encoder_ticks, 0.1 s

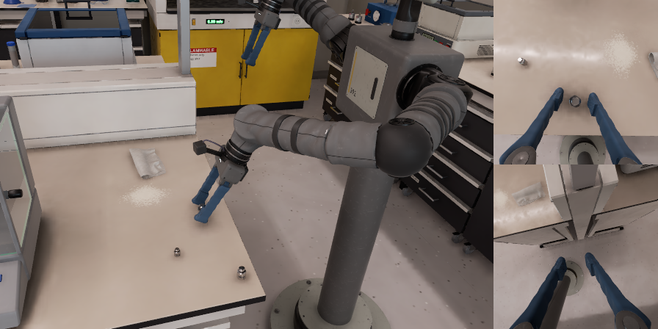R joints 140 67 -106 136 -109 109 33, 382 -269 247, 34 0 -94, 0 -100 0, 40. L joints 98 46 -109 108 -136 74 47, 614 210 26, 47 -2 -88, -5 -100 0, 52. Camera 738 995 649, -24 -81 -53, -97 25 6
3642,2808,842,3600,813,3294,2421,40,3169,2570,805,3282,498,2893,2588,52

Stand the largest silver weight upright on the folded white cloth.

3642,2808,842,3600,813,3293,2422,40,3169,2570,805,3282,498,2893,2588,12
